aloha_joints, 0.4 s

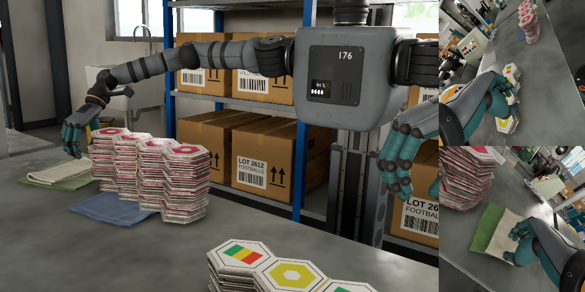R joints 66 91 -88 51 145 -52 -71, 361 -602 48, 7 1 -100, 99 16 7, 34, tips 15 22 125, 21 71 126, 5 70 126, -13 69 122, -29 74 110. L joints 89 73 -75 94 116 -77 -44, 430 265 183, 0 0 -100, -42 91 -1, 23, tips 15 -28 124, 21 -66 125, 4 -66 125, -13 -66 122, -28 -68 110. Torso joints 652. Camera 960 382 369, -74 -62 -27, -64 77 0
[1.549, 1.273, -1.302, 1.636, 2.031, -1.341, -0.772, 0.24, 0.015, -0.028, 0.124, 0.021, -0.066, 0.125, 0.004, -0.066, 0.125, -0.013, -0.066, 0.122, -0.028, -0.068, 0.110, 1.156, 1.580, -1.544, 0.883, 2.531, -0.910, -1.234, 0.35, 0.015, 0.022, 0.125, 0.021, 0.071, 0.126, 0.005, 0.070, 0.126, -0.013, 0.069, 0.122, -0.029, 0.074, 0.110, 0.652]

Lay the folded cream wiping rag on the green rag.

[1.549, 1.273, -1.302, 1.636, 2.031, -1.341, -0.772, 0.24, 0.015, -0.028, 0.124, 0.021, -0.066, 0.125, 0.004, -0.066, 0.125, -0.013, -0.066, 0.122, -0.028, -0.067, 0.110, 1.167, 1.696, -1.505, 1.013, 2.461, -0.909, -1.150, 0.43, 0.015, 0.018, 0.124, 0.021, 0.075, 0.125, 0.004, 0.075, 0.125, -0.012, 0.075, 0.121, -0.028, 0.077, 0.109, 0.652]
